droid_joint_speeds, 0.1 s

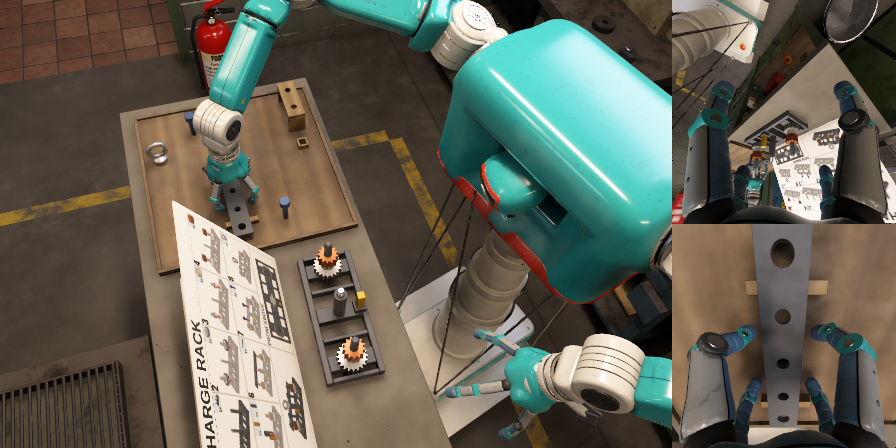R joints 99 65 -126 88 -65 51 87, 492 -395 31, 0 0 -100, -51 86 0, 79, tips 0 -46 123, 46 0 123, 0 46 123, -46 0 123. L joints 123 88 -119 137 -74 45 134, 351 230 189, 18 -36 -92, 33 90 -28, 126, tips 0 73 123, 73 0 123, 0 -73 123, -73 0 123. Torso joints 453. Camera 699 290 1005, -31 -43 -85, -85 53 3

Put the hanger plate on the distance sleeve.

[-0.01, 0.02, 0.00, 0.02, -0.02, -0.05, 0.01, 0.39, 0.000, -0.015, 0.000, 0.031, 0.000, 0.000, 0.000, 0.031, 0.000, -0.027, 0.000, 0.000, 0.00, 0.00, 0.00, 0.00, 0.00, 0.00, 0.00, 0.00, 0.000, 0.000, 0.000, 0.000, 0.000, 0.000, 0.000, 0.000, 0.000, 0.000, 0.000, 0.000, 0.000]
